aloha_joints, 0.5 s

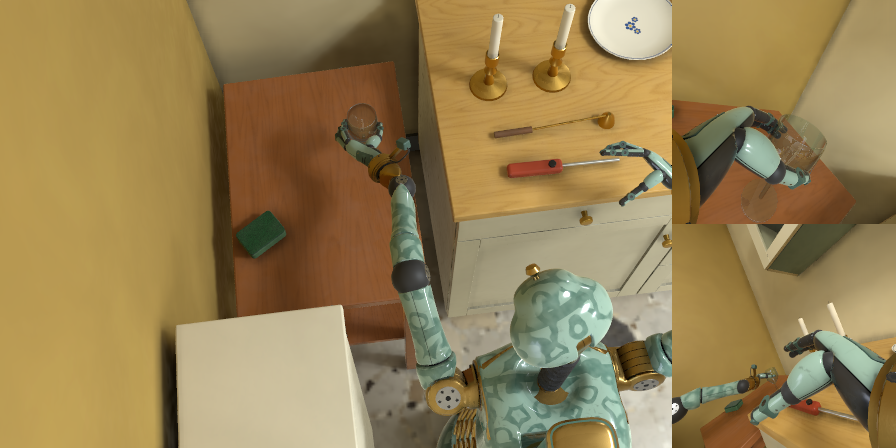R joints 168 47 4 84 51 -66 -32, 402 -182 1013, -14 97 -17, 91 20 37, 81, tips 13 -10 103, 18 89 104, 3 90 105. L joints 127 11 13 57 72 31 -2, 661 277 876, 92 -18 -34, -19 -98 0, 61, tips 13 -4 105, 18 -76 106, 3 -78 105. Torso joints 417. Camera -262 292 2499, 40 4 -92, -10 -99 -8
[2.215, 0.200, 0.231, 0.999, 1.252, 0.544, -0.043, 0.75, 0.013, -0.004, 0.105, 0.018, -0.076, 0.106, 0.003, -0.078, 0.105, 2.924, 0.817, 0.075, 1.474, 0.890, -1.151, -0.561, 1.00, 0.013, -0.010, 0.103, 0.018, 0.089, 0.104, 0.003, 0.090, 0.105, 0.417]

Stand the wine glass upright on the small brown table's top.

[2.206, 0.199, 0.230, 0.998, 1.238, 0.539, -0.025, 0.57, 0.014, -0.023, 0.104, 0.018, -0.065, 0.106, 0.004, -0.071, 0.105, 2.923, 0.817, 0.075, 1.474, 0.890, -1.152, -0.561, 1.00, 0.013, -0.010, 0.103, 0.018, 0.089, 0.104, 0.003, 0.090, 0.105, 0.417]
